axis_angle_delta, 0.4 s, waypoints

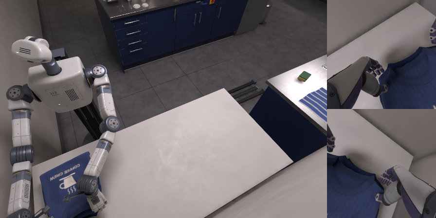R 726 -217 99, -37 9 -92, 92 13 -36, 35, tips 14 22 124, 21 72 125, 4 72 126, -13 73 122, -28 74 109. L 698 -9 98, -34 -19 -92, -92 -14 37, 36, tips 15 -22 124, 21 -72 125, 4 -72 125, -13 -73 122, -28 -75 109. Base. Camera 988 282 1183, -54 22 -81, 38 92 0

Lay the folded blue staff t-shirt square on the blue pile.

right position: 2.0 0.3 0.4; rotation: 0.10 -0.99 0.02 5.1; gripper: 3.6; thumb: 0.0 0.0 0.0; index: 0.0 0.0 0.0; middle: 0.0 -0.1 0.0; ring: 0.0 -0.1 0.0; little: 0.0 0.0 0.0
left position: 2.0 0.1 0.5; rotation: 0.18 -0.98 0.00 5.1; gripper: 3.6; thumb: 0.0 0.0 0.0; index: 0.0 0.1 0.0; middle: 0.0 0.1 0.0; ring: 0.0 0.1 0.0; little: 0.0 0.0 0.0
base: 0.0 0.0 0.0
